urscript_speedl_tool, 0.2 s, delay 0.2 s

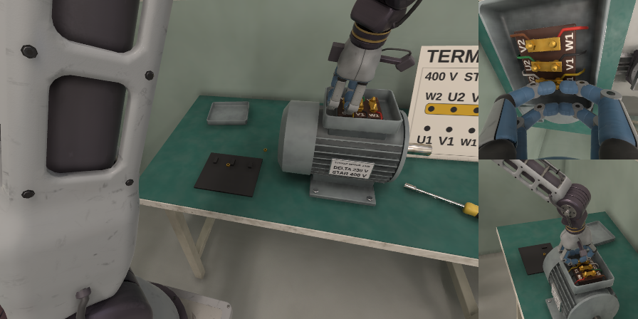R 200 308 496, -7 97 22, -31 18 -93, 4, tips 18 -11 131, 18 10 130, -18 6 129, -18 -6 129. Base. Camera 535, -5 68 73, 100 7 0

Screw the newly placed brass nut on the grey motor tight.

speedl(in_tool([-0.001, -0.013, 0.003, 0.09, 0.10, 0.63]), a=5)
rq_move(255)
set_thumb([0.000, 0.000, 0.000])
set_index([-0.005, 0.001, 0.002])
set_middle([0.000, 0.000, 0.000])
set_ring([0.000, 0.000, 0.000])
set_base([0.000, 0.000, 0.00])
